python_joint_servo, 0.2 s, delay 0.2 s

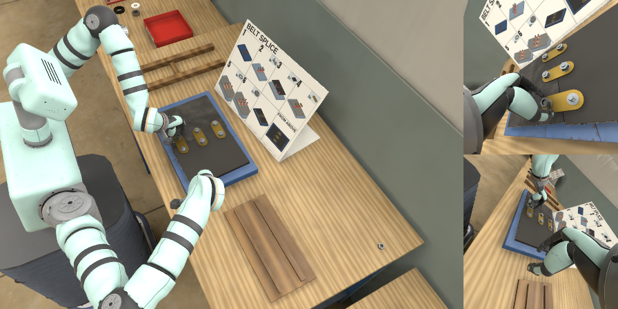R joints 97 106 -73 122 146 -66 -14, 431 -267 999, 0 0 -100, 41 91 0, 17, tips 13 19 105, 13 60 105, 5 36 62. L joints 143 30 -114 117 112 -84 165, 448 14 911, 0 -1 -100, -87 -49 0, 19, tips 13 -18 104, 13 -61 105, 6 -37 62. Torso joints 160. Base. Camera 290 -717 1887, 25 50 -83, 90 -44 0
right.servo_j([1.690, 1.849, -1.266, 2.132, 2.548, -1.157, -0.252])
right.gripper.move(0.017)
right.move_thumb(0.013, 0.019, 0.105)
right.move_index(0.013, 0.060, 0.105)
right.move_middle(0.005, 0.036, 0.062)
left.servo_j([2.489, 0.521, -1.994, 2.048, 1.952, -1.464, 2.872])
left.gripper.move(0.019)
left.move_thumb(0.013, -0.018, 0.104)
left.move_index(0.013, -0.061, 0.105)
left.move_middle(0.006, -0.037, 0.062)
torso.move(0.160)
base.move(0.000, 0.000, 0.000)

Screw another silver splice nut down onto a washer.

right.servo_j([1.697, 1.851, -1.261, 2.134, 2.551, -1.162, -0.244])
right.move_middle(0.005, 0.037, 0.062)
left.servo_j([2.615, 0.350, -2.121, 1.868, 2.340, -1.467, 3.020])
left.gripper.move(0.018)
left.move_index(0.013, -0.060, 0.105)
torso.move(0.159)
